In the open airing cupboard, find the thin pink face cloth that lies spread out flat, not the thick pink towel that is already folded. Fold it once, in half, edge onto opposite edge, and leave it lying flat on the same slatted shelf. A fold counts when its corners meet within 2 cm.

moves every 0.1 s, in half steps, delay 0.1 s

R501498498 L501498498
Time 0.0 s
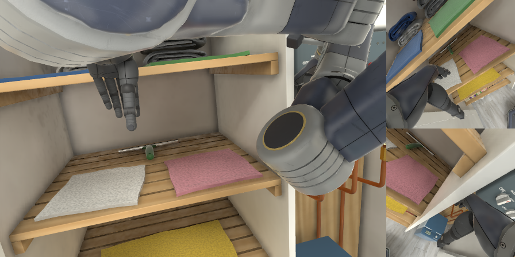C514 R568534394500600500480500598096t515488623i521606624m504606625r487607622l472604602e536529325 L474517355500600500520500402096t515512623i521394624m504394625r487393622l472396602e549484330

Re515516506
Re539540511
Re554550515
Re558548516
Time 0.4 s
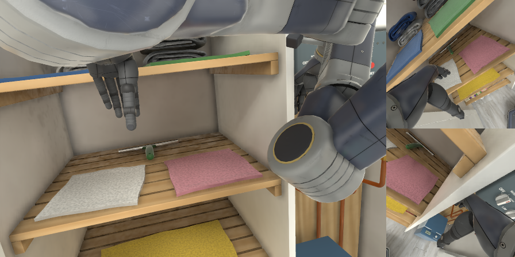C514 R568534394500600500480500598096t515488623i521606624m504606625r487607622l472604602e543536327 L474517355500600500520500402096t515512623i521394624m504394625r487393622l472396602e549484330

Re558544516
Re558538516 L500500496
Re556532515
Re554526515
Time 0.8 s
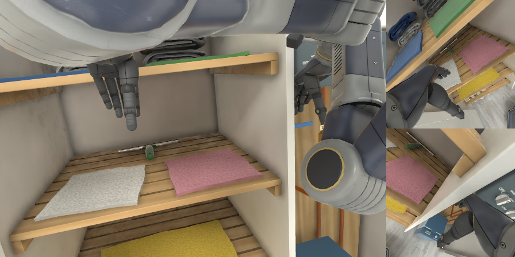C514 R568534394500600500480500598096t515488623i521606624m504606625r487607622l472604602e553542329 L474517355500600500520500402096t515512623i521394624m504394625r487393622l472396602e549484330

Re541518511
hold
hold
R506508485506496502500t500501501i500499501m500498500r500498500l500499501 L498504499505504498500t500499500i500501500m500502500r500502500l500501501
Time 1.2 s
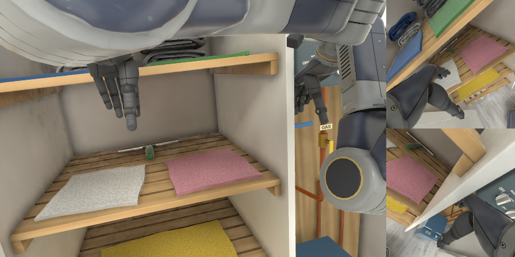C514 R568534394500600500480500598096t515488623i521606624m504606625r487607622l472604602e561546332 L474517355500600500520500402096t515512623i521394624m504394625r487393622l472396602e549484330

R515520473509492505500t500510501i500490501m500490500r500490500l500493504 L497508501508506497500t500490501i500510501m500510500r500510500l500507504
R520530460512486507500t500512501i500487501m500488500r500488500l500492504 L499514504511510494500t500488501i500513501m500512500r500512500l500508504
R522536453516484508500t500515501i500487500m500488500r500488500l501492504 L500518506514512492500t500485501i500513501m500512500r500512500l501508504
R518536453514484508500t500513500i500488500m500488500r500488500l501492503 L498518506512512492500t500487500i500512500m500512500r500512500l501508503
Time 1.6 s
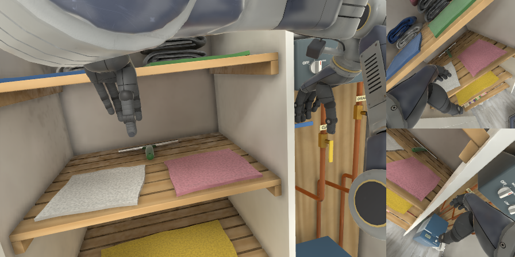C514 R572540387495599509471490595077t515501624i521592625m504594625r488594622l472596606e573555317 L474520357505600508513507401078t515499624i521408626m504406625r488406622l472404606e545482334

R511532459512486507500t500512500i500488500m500488500r500488500l500492503 L499518504509512493500t500488500i500511500m500512500r500512500l500508503
R507530464512488507500t500512500i500488500m500488500r500488500l500491502 L498518506508510495500t500488500i500510500m500512500r500512500l500509502
R506532464510488506500t500512500i500488500m500488500r500488500l500486501 L500520506508510495500t500489500i500511500m500512500r500512500l500514501e473488520
R501536458510486506500t500510500i500489500m500488500r500488500l500488500e635468385 L502522507509512493500t500490500i500512500m500512500r500512500l500512500e472478523
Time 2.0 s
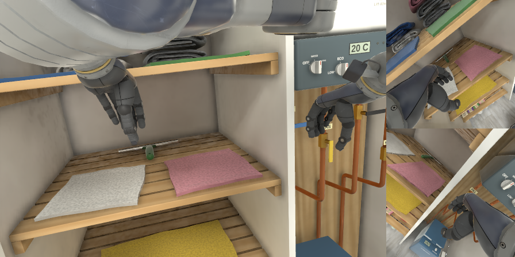C514 R573546380490598517463481591050t515514625i521578625m504581625r488581622l472586610e592558300 L474524359510599513506512401051t515486625i521420626m504419625r488419622l473414610e541480339

R494538455510484506500t500508500i500495500m500495500r500495500l500490499e611446380 L501524509509512493500t500492500i500506500m500505500r500505500l500510499e469476525
R488540453510484506500t500502500i500496500m500495500r500495500l500497500e579434385 L500526511509512493500t500498500i500505500m500505500r500505500l500503500e467482524
R473546449512484507500t500503500m500497500l500496500e567422393 L504538517511514494500t500497500l500504500e467500524
R454552446513482505500t500506498i500495499m500497499l500498500e559422414 L508552524511518494500t500497499i500504499e473518520
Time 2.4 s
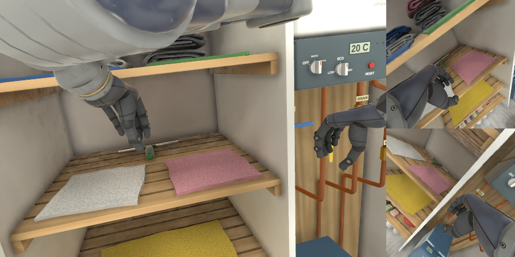C514 R570556369482595523452470583033t515523625i521569625m504571625r488571622l472574609e620543269 L475531362518596520496521402033t515478625i521430626m504430625r488429622l473426609e533476345

R435544458513482501500t500502500i500499500m500499500e527460459 L516560536506516496500t501487497i500507498m500504499l500502500e490526509
R417532476511486494500i500501500 L522562543502514501500t500499500i500499500m500501500e508526495
R410514506507490488500 L530560546498510506500i500497501e529524479
R410498532503496482500 L531554546495504509500e545530466
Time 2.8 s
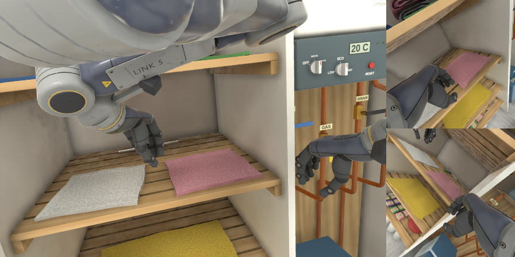C514 R556564364482594528443467575029t515525624i521569625m504570625r488570622l472572609e622539264 L479543370521596520486523404024t516472623i521433625m504432625r488430622l472428609e532481346

R422490553500500477500 L530548544492500514500i500499500m500499500
R435486567499504474500 L527542541492500516500
R448484579497506475500 L525534535490498515500
R459486585497506475500 L522530532490496515500
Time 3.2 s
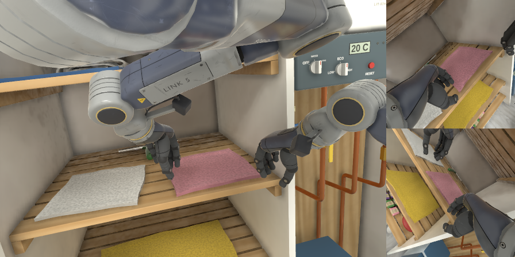C514 R539562380502596528439479577030t515525624i521569625m504570625r488570622l472572609e599558297 L486555381510599512483513402029t515475624i521431625m504431625r488430622l472428609e544486336

R472488579496506477500 L516524525490496515500
R482490570497506480500 L512518520491496513500
R489494556499504485500 L509512514494498510500
R494496538499502491500 L505508508497498507500e507496492
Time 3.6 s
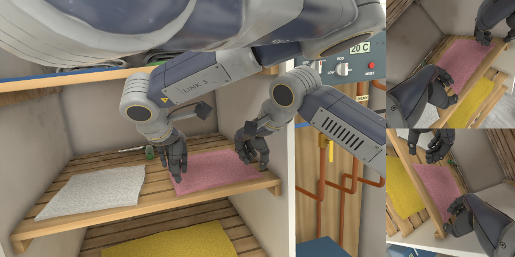C514 R535560396518595524440491579030t515525624i521569625m504570625r488570622l472572609e585557316 L489560386500600505485505401029t515475624i521431625m504431625r488430622l472428609e548487331

R499498519500502496500 L503502503499498504500
hold
hold
hold
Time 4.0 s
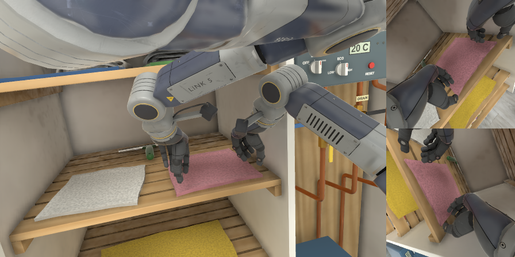C514 R535560398521595524441493580030t515525624i521569625m504570625r488570622l472572609e583557319 L489560387498600504486504401029t515475624i521431625m504431625r488430622l472428609e549486330

hold
L499500497
R499498497 L498500495
hold
hold
